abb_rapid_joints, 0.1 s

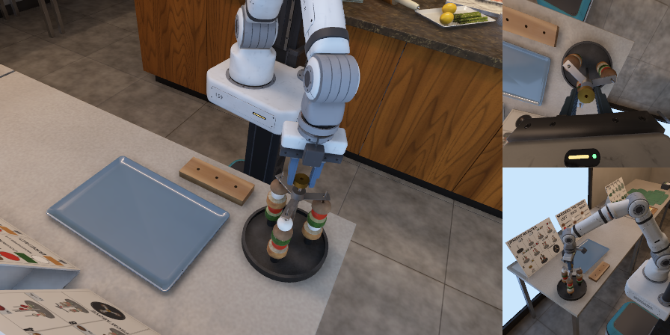R joints -44 29 95 0 56 -166, 457 387 224, 0 0 -100, -50 87 0, 31. Torso joints 522. Base. Camera 931 534 708, -63 -35 -70, -57 82 10
MoveAbsJ [-44.3,29.0,95.2,-0.1,55.9,-165.6], vmax, fine, tool0;
g_MoveTo 31.5;
Set_torso [522.3];
Set_base [0.0,0.0,0.0];

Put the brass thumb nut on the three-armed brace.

MoveAbsJ [-44.5,29.4,95.1,0.0,55.5,-165.4], vmax, fine, tool0;
g_MoveTo 26.7;
Set_base [0.2,0.0,0.0];
